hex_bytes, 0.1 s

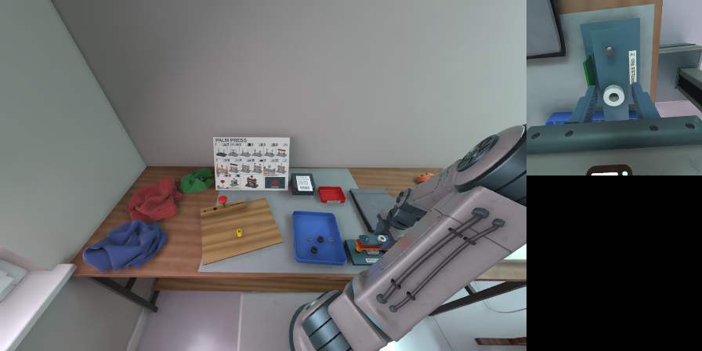R 453 636 337, 0 100 0, -2 0 -100, 48. Base. Head 0 42. Camera 1553, 0 67 74, 100 0 0

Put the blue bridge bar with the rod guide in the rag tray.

800800800800800800EDD800800800800800
